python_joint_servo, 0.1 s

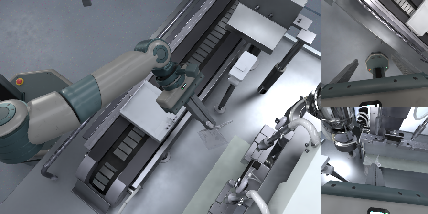R joints 116 41 -121 82 -118 75 -90, 820 -480 281, 53 -53 -66, -70 -71 0, 2. L joints 105 13 -72 96 -72 109 -92, 522 -8 348, 0 0 -100, 0 -100 0, 128. Torso joints 699. Camera 646 -701 1053, 6 35 -93, 99 -15 1
right.servo_j([2.029, 0.722, -2.117, 1.434, -2.066, 1.307, -1.575])
right.gripper.move(0.002)
left.servo_j([1.839, 0.230, -1.254, 1.676, -1.256, 1.906, -1.600])
left.gripper.move(0.128)
torso.move(0.699)

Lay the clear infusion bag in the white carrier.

right.servo_j([2.043, 0.725, -2.081, 1.409, -1.938, 1.337, -1.654])
right.gripper.move(0.005)
